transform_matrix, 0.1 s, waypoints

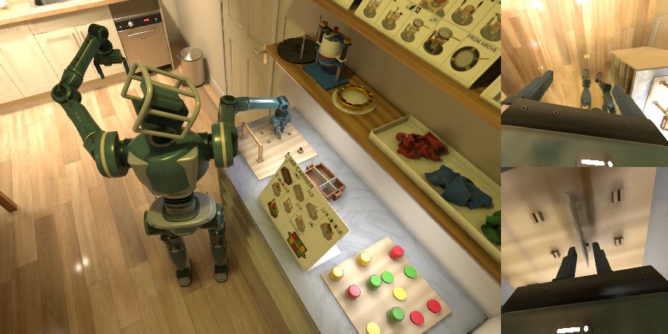R 424 -540 53, 0 0 -100, 35 -94 0, 30. L 530 262 418, 0 0 -100, 0 -100 0, 110. Base. Camera -757 -210 1274, 61 -9 -79, -13 -99 1
right matrix: 0.938 0.348 -0.002 0.424 0.348 -0.938 0.002 -0.540 -0.002 -0.002 -1.000 0.053; gripper: 0.030
left matrix: 1.000 0.000 0.000 0.530 0.000 -1.000 0.000 0.262 0.000 0.000 -1.000 0.418; gripper: 0.110
base: 0.000 0.000 0.000

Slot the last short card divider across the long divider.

right matrix: 0.939 0.344 0.000 0.424 0.344 -0.939 0.000 -0.541 0.000 0.000 -1.000 0.045
